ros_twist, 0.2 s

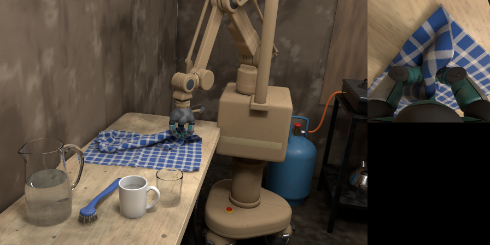R 279 430 49, 0 0 -100, -28 96 0, 5, tips 0 -14 114, 10 6 113, -11 6 114. Camera -14 1713 592, 20 -91 -35, -97 -23 4

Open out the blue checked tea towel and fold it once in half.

twist: {linear: {x: -0.012, y: -0.031, z: -0.009}, angular: {x: -0.01, y: 0.01, z: 0.26}}
gripper: {position: 0.000}
thumb: {thumb_x: 0.000, thumb_y: 0.000, thumb_z: 0.000}
index: {index_x: 0.000, index_y: 0.000, index_z: 0.000}
middle: {middle_x: 0.000, middle_y: 0.000, middle_z: 0.000}
